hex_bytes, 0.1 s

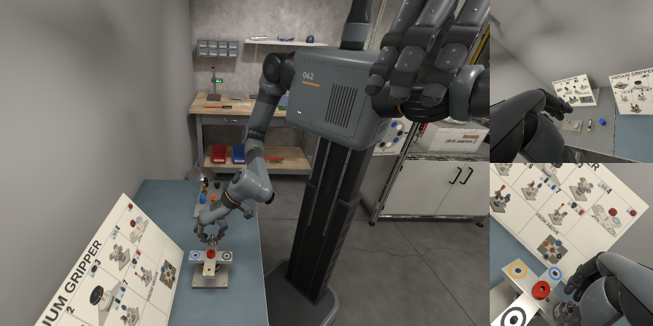R -79 592 523, 0 100 0, -99 0 -15, 28, tips 17 24 124, 25 69 125, 6 68 124, -13 40 64. L 179 42 261, 0 100 0, 74 0 67, 96, tips 17 13 122, 29 -106 123, 6 -107 125, -18 -107 121. Base. Camera 700, 2 51 86, 100 -4 0

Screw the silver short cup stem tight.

7FD7F98017FE7F8568A67800800800800800800800800800800800800800800800800800800000800800800800800800800800800800800800800800800
